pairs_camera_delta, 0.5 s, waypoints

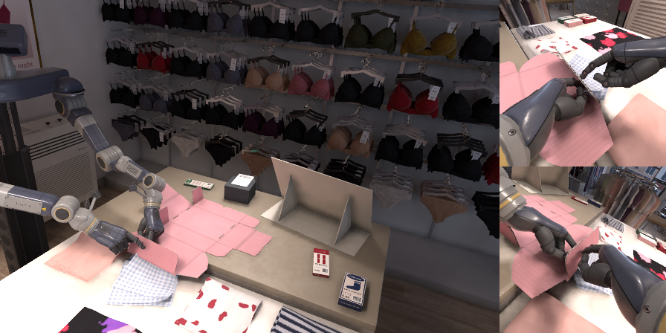R -430 282 1212, 15 75 64, 96 4 -27, 0, tips 33 78 95, 29 110 121, 6 40 64, -9 37 59, -22 38 55. L -401 284 1273, -51 86 -2, -70 -40 60, 0, tips 33 -78 94, 30 -109 122, 6 -40 64, -10 -37 59, -22 -38 55. Base. Camera 820, 7 -91 -41

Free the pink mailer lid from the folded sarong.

R: position x=+6 y=-4 z=+14 rotation rx=-2.6 ry=-1.1 rz=+0.7 thumb thumb_x=+0 thumb_y=+0 thumb_z=+0 index index_x=+5 index_y=+4 index_z=-2 middle middle_x=+0 middle_y=+0 middle_z=+0 ring ring_x=+0 ring_y=+0 ring_z=+0 little little_x=+0 little_y=+0 little_z=+0 | L: position x=-5 y=+1 z=-2 rotation rx=-0.1 ry=+1.1 rz=+1.0 grip=+1 thumb thumb_x=+0 thumb_y=-1 thumb_z=+0 index index_x=+4 index_y=+2 index_z=+0 middle middle_x=+0 middle_y=+0 middle_z=+0 ring ring_x=+0 ring_y=+0 ring_z=+0 little little_x=+0 little_y=+0 little_z=+0 | base forward=+0 left=+0 turn_left=+0.0
